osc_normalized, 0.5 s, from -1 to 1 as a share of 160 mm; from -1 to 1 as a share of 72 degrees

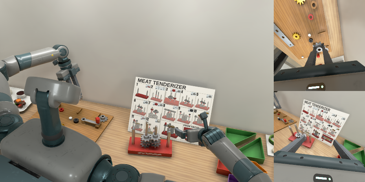R 608 -272 228, 65 53 -55, 63 -78 0, 128. L 639 401 153, 0 -34 -94, 100 -1 0, 25. Base. Camera -460 -565 1169, 73 39 -57, 49 -87 2

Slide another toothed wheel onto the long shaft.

[0.000, 0.000, 0.000, 0.000, 0.000, 0.000, -1.00, -0.106, -0.579, 0.202, 0.000, -0.004, -0.118, 1.00, 0.000, 0.000, 0.000]
